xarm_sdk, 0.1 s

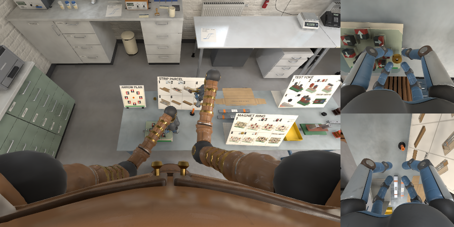R 626 -238 236, 0 1 -100, 71 -71 0, 46, tips 0 -32 179, 32 0 179, 0 33 179, -32 0 179. L 488 -4 70, 0 0 -100, 73 -68 0, 42, tips 0 31 179, 30 0 179, 1 -31 179, -31 0 179. Base. Head 0 63. Camera 99 -1 1106, 45 0 -89, 0 -100 0
right.set_servo_cartesian([626.4, -237.6, 236.0, -179.8, -0.2, 45.0])
right.set_gripper_position(198)
right.move_thumb(0.0, -32.5, 178.5)
right.move_index(32.3, -0.2, 179.0)
right.move_middle(0.2, 32.7, 178.6)
right.move_ring(-32.5, 0.0, 179.3)
left.set_servo_cartesian([487.5, -4.0, 69.6, 180.0, 0.3, 46.9])
left.set_gripper_position(183)
left.move_thumb(0.0, 31.0, 178.9)
left.move_index(30.4, -0.1, 178.9)
left.move_middle(0.5, -30.7, 179.0)
left.move_ring(-30.9, 0.2, 179.0)
base.move(0.0, 0.0, 0.0)
head.move(-0.1, 63.0)

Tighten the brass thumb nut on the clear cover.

right.set_servo_cartesian([626.3, -237.5, 236.1, -179.8, -0.2, 45.0])
right.move_index(32.2, -0.2, 179.0)
right.move_middle(0.2, 32.4, 177.9)
right.move_ring(-32.4, 0.0, 179.3)
left.set_servo_cartesian([487.6, -3.8, 69.5, 180.0, 0.3, 46.8])
left.set_gripper_position(166)
left.move_thumb(0.0, 28.0, 178.9)
left.move_index(27.4, -0.1, 178.9)
left.move_middle(-0.5, -27.7, 179.0)
left.move_ring(-27.9, 0.2, 179.0)
